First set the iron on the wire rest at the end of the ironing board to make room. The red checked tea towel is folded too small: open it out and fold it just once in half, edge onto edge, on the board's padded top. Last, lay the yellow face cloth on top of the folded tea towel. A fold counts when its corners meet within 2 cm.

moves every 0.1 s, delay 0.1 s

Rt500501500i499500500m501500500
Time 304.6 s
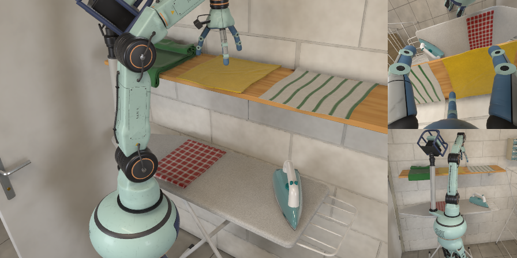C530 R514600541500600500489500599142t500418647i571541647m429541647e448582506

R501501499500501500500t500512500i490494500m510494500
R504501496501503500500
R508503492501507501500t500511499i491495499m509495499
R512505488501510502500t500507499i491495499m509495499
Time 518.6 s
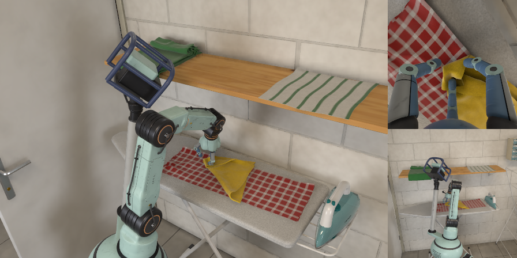C530 R498738590487594532595521476051t500467646i529517646m470517647e455648507

R501485500497504500500m499501500
R506483499495506500500m502499500
R511485497494508500500m503498499
R519490494492510499500m503498499
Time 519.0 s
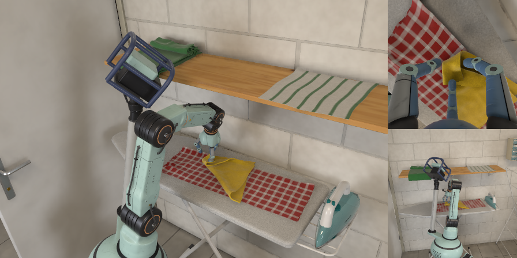C530 R499732589489595528593519470053t500467646i529516646m468518647e454648506

R526494490491512499500
R531498489491513499500
R533500488491513498500
R532502488491512498500
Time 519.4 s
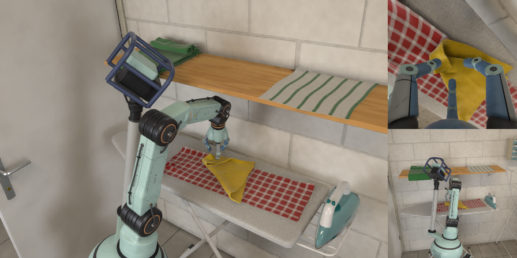C530 R510729585494598517587514452051t500467646i529516646m471517646e458649510

R532503487492511498500
R531505487494510498500
R529507486495510498500
R526507487495508498500
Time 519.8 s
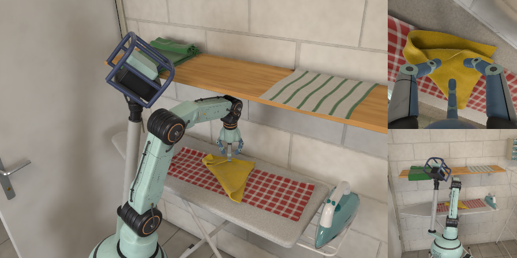C530 R524730579497600507577506437051t500467646i529516646m471517646e464652515

R523505490496507498500
R517504492497505499500
R510503495498503499500
R504502498
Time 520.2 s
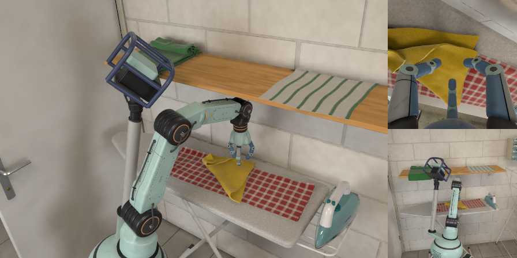C530 R534733574499600501570501428051t500467646i529516646m471517646e469654518

R501500500
hold
hold
R500503500
R501507500
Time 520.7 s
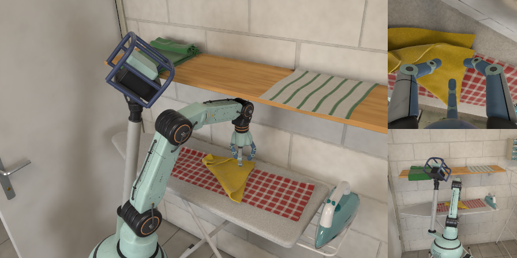C530 R535733573500600500569500428051t500467646i529516646m471517646e469655518

R501512499
R501515499
R502515500
R501513500
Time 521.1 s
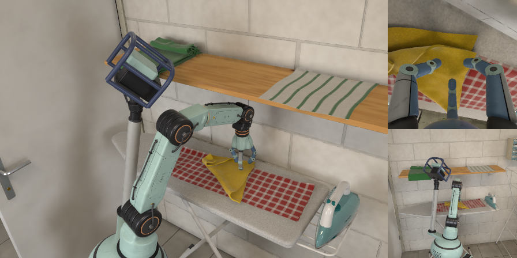C530 R535739573500600500569500428051t500467646i529516646m471517646e470655519

R500509500
R500505500
hold
R500501500
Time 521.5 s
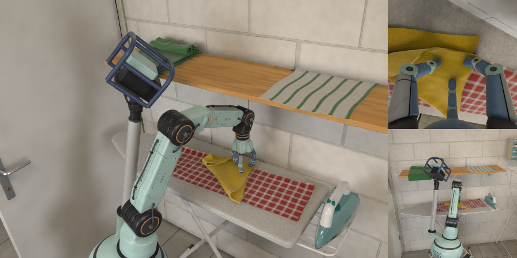C530 R536742573500600500569500428051t500467646i529516646m471517646e471656520

Rt500504500i496498500m504498500
hold
Rt500504500m504498500
Rt500504500i496498500m504498500
Rt500504500i496498500m504498500
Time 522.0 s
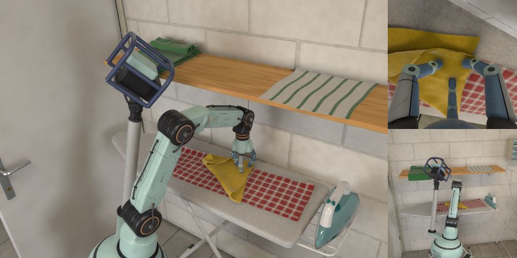C530 R536742573500600500569500428043t500471646i526515646m474515646e471656520

Rt500504500i496498500m504498500
Rt500504500i496498500m504497500
Rt500504500i496497500m504497500
Rt500505500i496497500m504497500
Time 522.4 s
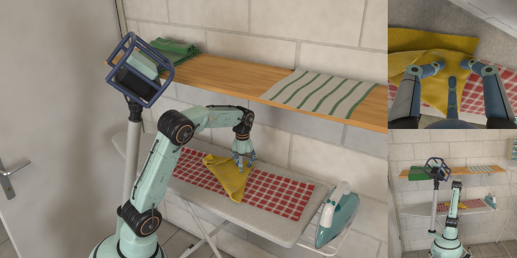C530 R536742573500600500569500428035t500476646i522513647m478513647e471656520

Rt500505500i496497500m505497500
Rt500505500i495497500m505497500
Rt500505500i495497500m505497500
Rt500505500i495497500m506497500
